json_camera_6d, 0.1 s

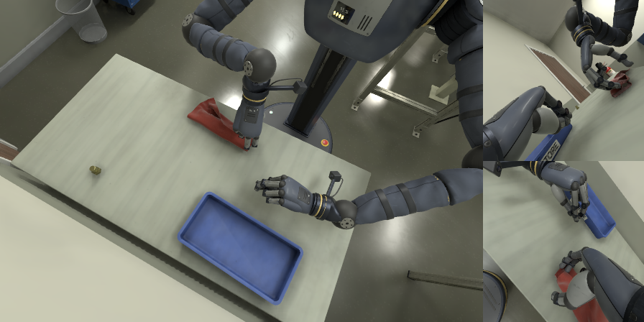R 35 -87 700, 0 11 99, -20 97 -11, 48, tips 15 15 125, 24 79 125, 6 78 125, -10 40 66, -21 39 60. L 51 69 625, -84 3 55, 46 56 68, 0, tips 15 -43 125, 24 -50 125, 6 -49 125, -10 -41 62, -22 -40 56. Camera 1536, 5 -36 -93
{"right": {"position": [0.035, -0.087, 0.700], "rotation": [0.979, 0.202, -0.026, -0.203, 0.973, -0.110], "gripper": 0.048, "thumb": [0.015, 0.015, 0.125], "index": [0.024, 0.079, 0.125], "middle": [0.006, 0.078, 0.125], "ring": [-0.010, 0.040, 0.066], "little": [-0.021, 0.039, 0.060]}, "left": {"position": [0.051, 0.069, 0.625], "rotation": [0.286, -0.827, 0.484, 0.465, 0.561, 0.685], "gripper": 0.000, "thumb": [0.015, -0.043, 0.125], "index": [0.024, -0.050, 0.125], "middle": [0.006, -0.049, 0.125], "ring": [-0.010, -0.041, 0.062], "little": [-0.022, -0.040, 0.056]}}

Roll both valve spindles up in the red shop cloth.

{"right": {"position": [0.035, -0.091, 0.696], "rotation": [0.979, 0.202, -0.026, -0.203, 0.973, -0.110], "gripper": 0.049, "thumb": [0.015, 0.015, 0.125], "index": [0.024, 0.078, 0.125], "middle": [0.006, 0.078, 0.125], "ring": [-0.010, 0.040, 0.066], "little": [-0.021, 0.039, 0.060]}, "left": {"position": [0.051, 0.069, 0.625], "rotation": [0.286, -0.827, 0.484, 0.465, 0.561, 0.685], "gripper": 0.000, "thumb": [0.015, -0.049, 0.123], "index": [0.023, -0.047, 0.124], "middle": [0.006, -0.048, 0.124], "ring": [-0.010, -0.041, 0.061], "little": [-0.021, -0.040, 0.056]}}
